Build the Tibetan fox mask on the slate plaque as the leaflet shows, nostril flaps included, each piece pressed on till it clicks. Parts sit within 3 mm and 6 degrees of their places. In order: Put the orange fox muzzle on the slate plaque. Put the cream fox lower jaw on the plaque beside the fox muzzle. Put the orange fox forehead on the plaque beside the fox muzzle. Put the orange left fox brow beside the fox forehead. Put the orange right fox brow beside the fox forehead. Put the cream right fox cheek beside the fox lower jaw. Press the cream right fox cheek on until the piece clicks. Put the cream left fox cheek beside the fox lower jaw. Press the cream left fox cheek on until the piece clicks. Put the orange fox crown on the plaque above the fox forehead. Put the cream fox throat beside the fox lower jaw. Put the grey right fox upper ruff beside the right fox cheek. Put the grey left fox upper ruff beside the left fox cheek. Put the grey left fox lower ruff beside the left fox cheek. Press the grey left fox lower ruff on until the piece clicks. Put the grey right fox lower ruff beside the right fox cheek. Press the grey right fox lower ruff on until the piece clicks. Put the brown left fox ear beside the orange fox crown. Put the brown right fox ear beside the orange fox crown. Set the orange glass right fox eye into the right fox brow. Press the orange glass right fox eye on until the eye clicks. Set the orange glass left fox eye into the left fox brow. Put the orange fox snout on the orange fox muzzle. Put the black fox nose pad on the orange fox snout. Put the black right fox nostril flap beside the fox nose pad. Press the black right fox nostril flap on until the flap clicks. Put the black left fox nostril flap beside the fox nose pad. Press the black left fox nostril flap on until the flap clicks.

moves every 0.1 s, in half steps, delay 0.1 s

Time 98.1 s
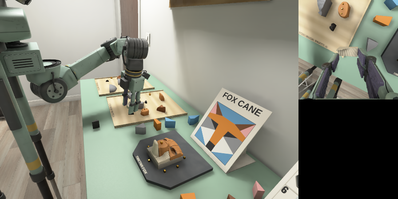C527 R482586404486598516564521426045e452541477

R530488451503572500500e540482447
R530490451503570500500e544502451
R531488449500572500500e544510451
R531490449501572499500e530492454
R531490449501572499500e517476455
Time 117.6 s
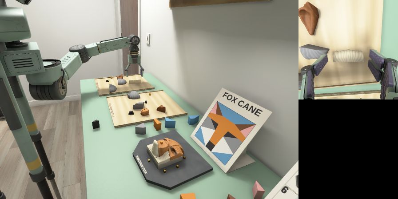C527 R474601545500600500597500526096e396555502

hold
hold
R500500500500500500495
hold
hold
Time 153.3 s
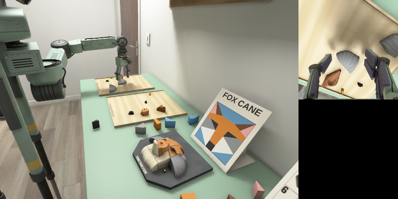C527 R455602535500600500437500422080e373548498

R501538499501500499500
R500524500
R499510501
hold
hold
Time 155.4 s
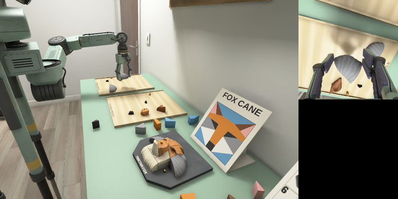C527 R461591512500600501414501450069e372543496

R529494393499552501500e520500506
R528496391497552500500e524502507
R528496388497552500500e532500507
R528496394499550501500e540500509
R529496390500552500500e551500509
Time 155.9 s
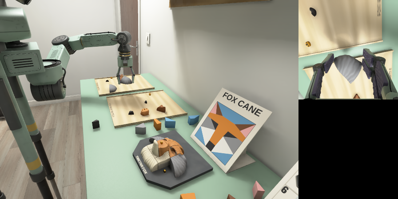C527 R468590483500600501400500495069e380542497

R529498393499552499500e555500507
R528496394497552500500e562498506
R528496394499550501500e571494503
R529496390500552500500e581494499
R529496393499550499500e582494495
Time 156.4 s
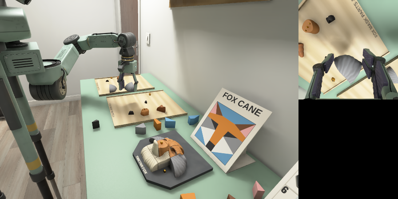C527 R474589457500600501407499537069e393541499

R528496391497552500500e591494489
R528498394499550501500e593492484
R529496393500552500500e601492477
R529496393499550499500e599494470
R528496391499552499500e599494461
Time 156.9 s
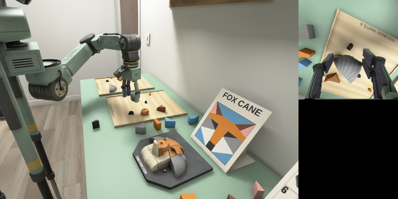C527 R482588429500600501435499576069e418539495

R528498394497550500500e599496453
R529496393497552500500e599496444
R529496393499552499500
R526496393499550499500
R528496391500550500500
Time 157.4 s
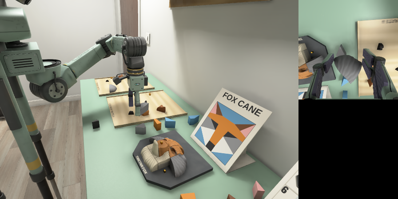C527 R489587400500600500477500597069e445537481

R528500394500550500500
R528508400499548499500e570506423
R522522420497540497500e553510437
R516536439499530499500
R509544469499516499500
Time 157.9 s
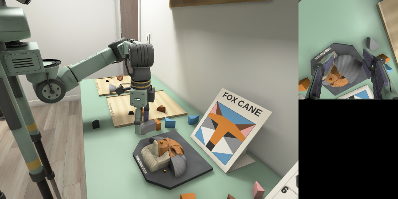C527 R495590374499600500519500598069e465539460

R504540490
R500526500
hold
hold
hold
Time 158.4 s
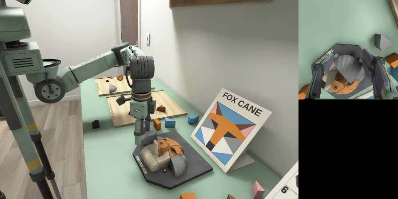C527 R496597372500600500523500597069e469544458

R500512500
R499524501
R499530501
R500526500
R501518499
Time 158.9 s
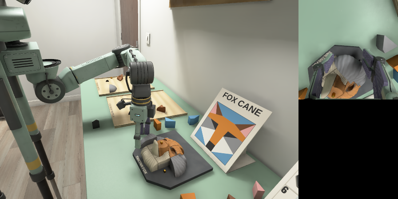C527 R496602372500600500523500597069e469546458

R503512500e500500500
R503508500e500498497
R500504500
R500504500
R500504500
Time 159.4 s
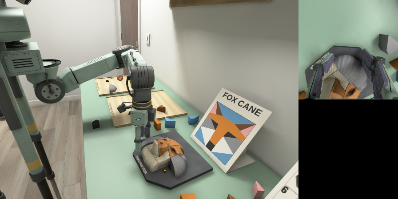C527 R496605372500600500523500597069e470547458

hold
hold
R500498500
R500496500500500500514
R500498500500500500506
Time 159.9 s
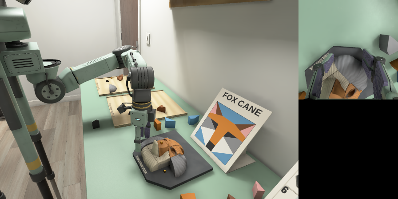C527 R496605372500600500523500597071e470547458

hold
R500500500
R500496500
R500484500
R501472501
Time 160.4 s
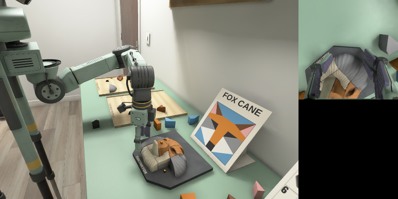C527 R496604372500600500523500597076e470546458

R504470504
R510476510
R525488528e489494514
R539498546
R538506544
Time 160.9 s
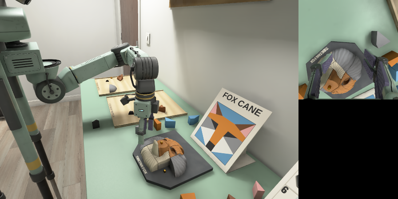C527 R501599377500600500523500597076e467545461

R528510531
R514512517
R506512506
R500510500
R500508500
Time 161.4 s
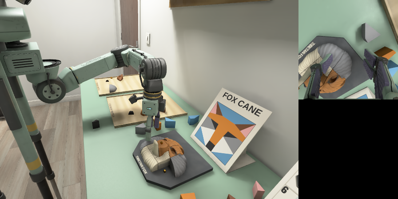C527 R505601382500600500523500597076e467547463

hold
hold
R499484504
R496462510
R484452530501504499500e474472520
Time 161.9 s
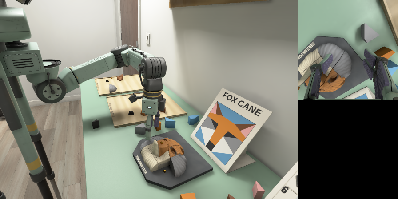C527 R505599382500600499523501597076e466547464

R471458554501506499504
R460472579500508500500
R453486594501510501500
R448496599501510501500e422514577
R448498599501510501500e416516574
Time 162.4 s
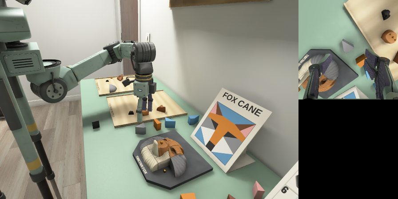C527 R494591403501600500531500595080e450546480

R450500600500510503500e412524570
R450500600500510503500e401510562
R448500601501510501500e385494554
R450498597501510501500e388496543
R448500599501510501500e380492535
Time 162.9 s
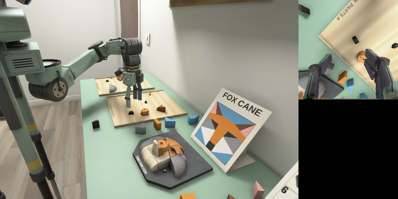C527 R481591430501600500539500592080e422548496

R450500597501510501500e384500528
R450498600501508501500e384502519
R450498600500510500500e383500509
R450500600500510500500e384490496
R450500597501510501500e393492491
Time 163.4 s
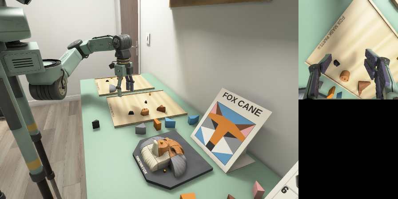C527 R467591456501600499548500588080e390548500

R450498597501510501500e407504488
R448498599501510501500e410494480
R451498599501508501500e418498480
R450498597501508501500e428494475
R450502600501510501500e431490473
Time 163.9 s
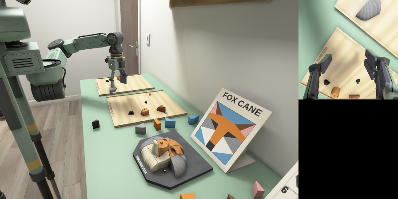C527 R455590480500600499554500584080e370548497

R453506594501510501500e444504480
R458520580501508499500e460524488
R467534563501506499500e469532494
R481542538501504501500e483530500
R494538514e494522503
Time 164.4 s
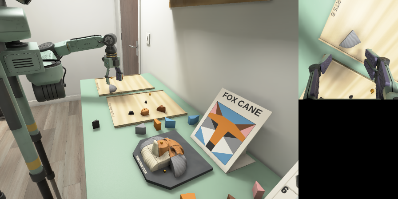C527 R444596502500600499561500580080e356553493

R500524503e499510501
hold
R500500500
hold
R500504500
R501518499500502500500
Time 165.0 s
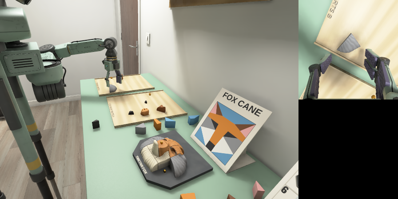C527 R444599502500600500561500580080e356554493

R501534499500504500500
R501542501
R500540500
R500526500
R500510500501500499500
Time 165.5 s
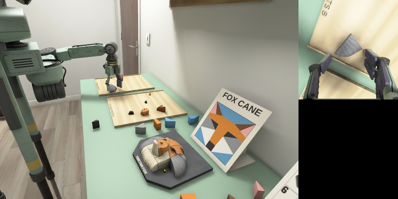C527 R444608502500600500562500578080e355559494

hold
hold
hold
R500500500500500500482
hold
hold
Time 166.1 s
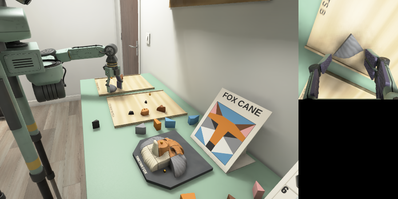C527 R444609502500600500562500578080e355560493

hold
hold
hold
hold
hold
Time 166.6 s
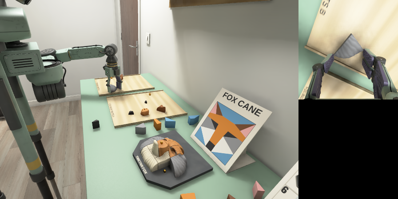C527 R444609502500600500562500578070e355560493

R500474500e503478497
R501448499
R504430490500502500500
R509426477500506500500
R520440452499512501500e523464503
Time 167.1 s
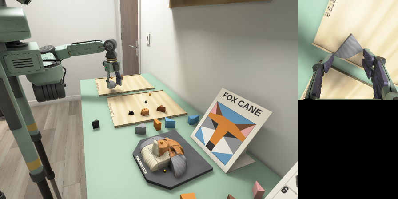C527 R445598501501600500563499578070e356553493

R532458427499516501500e535466507
R539478411500520500500e541474510
R543486401500522500500e549476513
R545490394500524500500e559476515
R543492396499524499500e566478513
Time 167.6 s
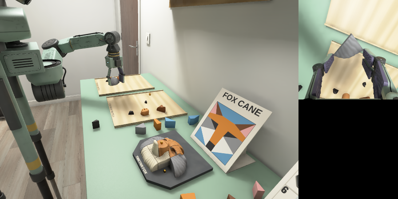C527 R453589482500600501574499568070e365546495

R545492394497524500500e575476513
R545490394497524500500e586472508
R545492397499524499500e589472502
R546492396499524499500e596472498
R546490396499524499500e603476494
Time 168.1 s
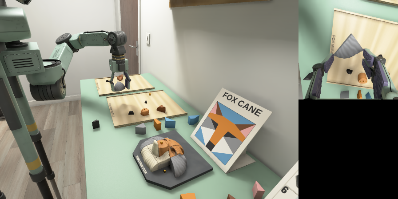C527 R464587454500600501587500550070e386539497

R546490396499524499500e619500495
R545492397499524499500e622502487
R545492397500524500500e620492474
R543490396500524500500e626504465
R545490394499524499500e623508457
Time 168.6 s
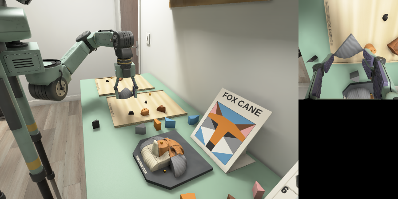C527 R476585427500600501596499529070e417535493

R545492397499522499500e608494447
R545490397499524499500
R545490394499524499500e608510430
R546492398499524499500e601516426
R545492400499524499500e585504419
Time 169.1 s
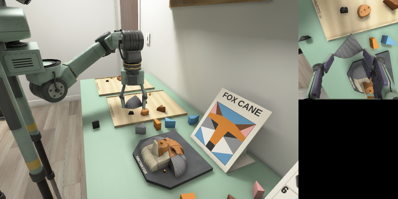C527 R488582398500600501600500507070e448536478

R543490396499524499500e573492411
R543490396499522499500e564492408
R546492398499522499500e559496406
R546492398500524497500e552498404
R543492398500524497500e545500400
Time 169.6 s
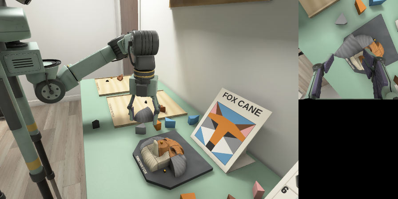C527 R499580370500600500599500486070e468535453

R543494401500522497500e537504401
R542502406499522499500e530508405
R537520421497518497500e526516421
R529540438497514497500e520524444
R523558455499510499500e517530463
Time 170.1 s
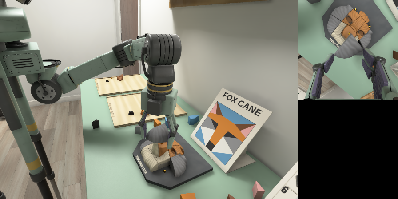C527 R510582343500600500594500465070e479539425

R519572465499508499500e517536472
R513566482e513532490
R504550496499502499500e508524500
R500526503
hold
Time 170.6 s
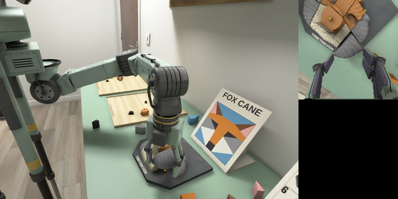C527 R513596337500600500592500460070e481545421

hold
hold
R503512500
R503526500
R501532501
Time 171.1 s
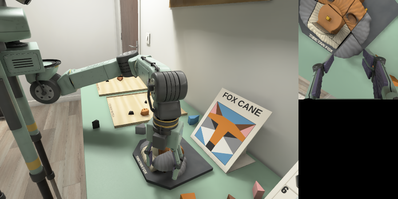C527 R514599337501600499592499460070e482546422

R501528501
R500520503501500499500
R500512503
R500506503
R500506500
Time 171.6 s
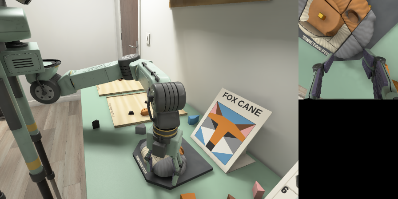C527 R514605338501600500592499460070e483550423

R500504500
R500504500
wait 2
R501500501
R501498501500500500514
R501498501500500500506
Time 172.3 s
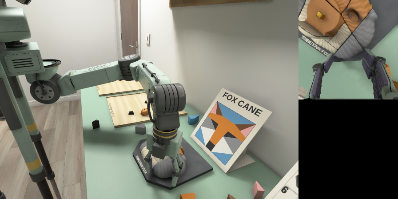C527 R514605338501600500592499460070e483550422

hold
hold
R499498499
R499484499e497486497
R500468500501500501500e494478494
